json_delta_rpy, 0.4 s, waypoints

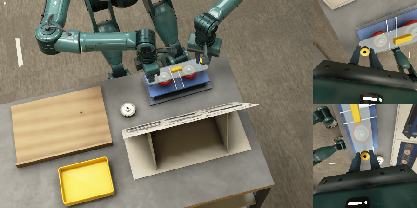R 457 -93 118, 0 0 -100, 100 -6 0, 26. L 478 105 118, 0 0 -100, -62 -79 0, 26. Base. Camera 1282 -344 1533, -44 14 -88, 38 92 -4

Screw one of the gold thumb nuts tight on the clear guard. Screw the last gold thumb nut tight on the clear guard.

{"right": {"position": {"x": 0.8, "y": -0.3, "z": 0.0}, "grip": 0.37}, "left": {"position": {"x": 0.0, "y": 0.0, "z": 0.1}, "rotation": {"roll": 0.0, "pitch": 0.0, "yaw": -7.0}, "grip": 0.37}, "base": {"forward": 0.0, "left": 0.1, "turn_left": 0.0}}
